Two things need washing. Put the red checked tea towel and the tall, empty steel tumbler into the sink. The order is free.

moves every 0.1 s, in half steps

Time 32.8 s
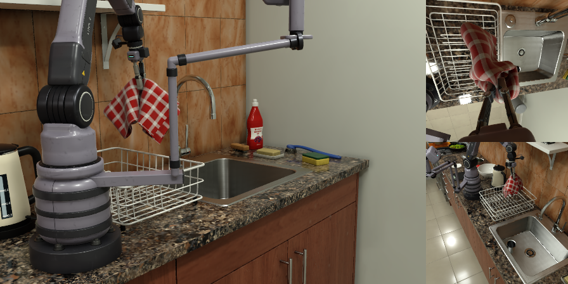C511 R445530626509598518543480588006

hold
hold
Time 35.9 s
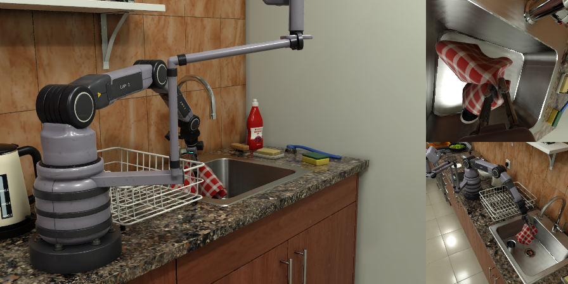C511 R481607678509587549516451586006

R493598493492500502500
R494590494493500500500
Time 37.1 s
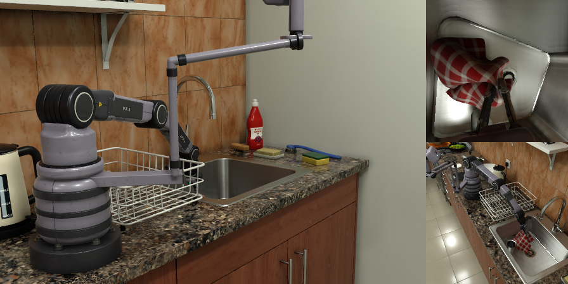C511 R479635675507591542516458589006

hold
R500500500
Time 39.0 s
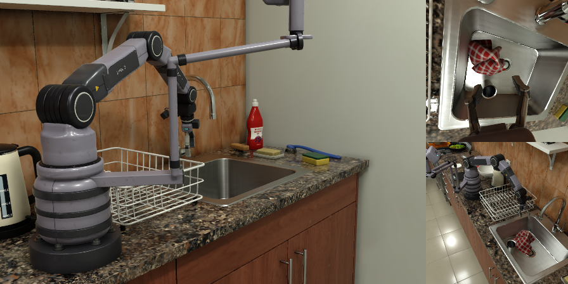C511 R477589665505596527517472594060

R498428480492500502500
R498448485494500501500
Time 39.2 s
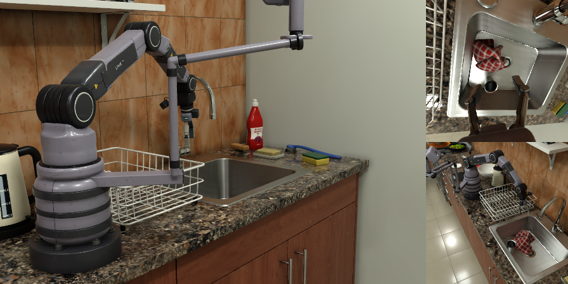C511 R477579662504597524518476595060

R499464490496500500500
R498484496497500501500
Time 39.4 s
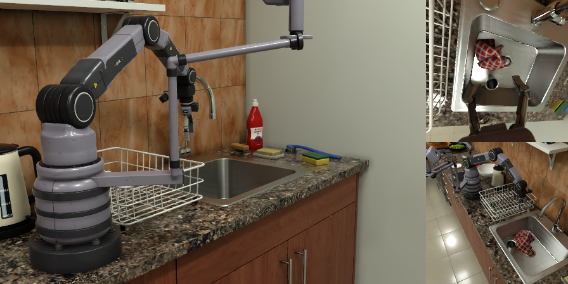C511 R477574661504597522518477596060

hold
R500500500
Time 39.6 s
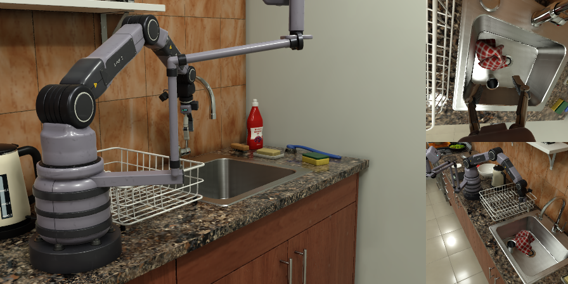C511 R477574661504597522518478596060

hold
hold
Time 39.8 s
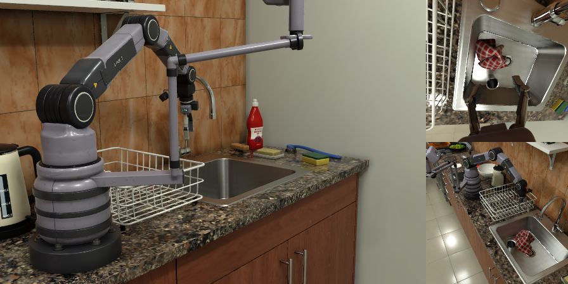C511 R477574661504597522518478596060

hold
hold
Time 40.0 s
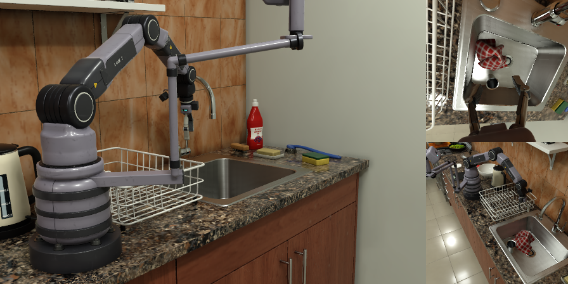C511 R477574661504597522518478596060

hold
hold
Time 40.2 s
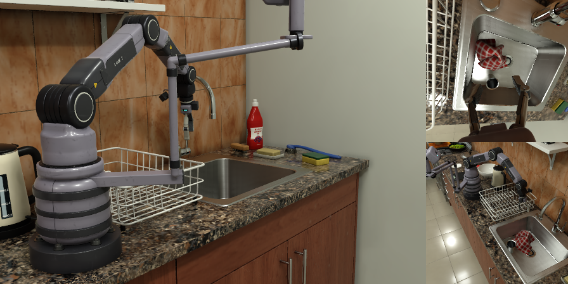C511 R477574661504597522518478596060

done
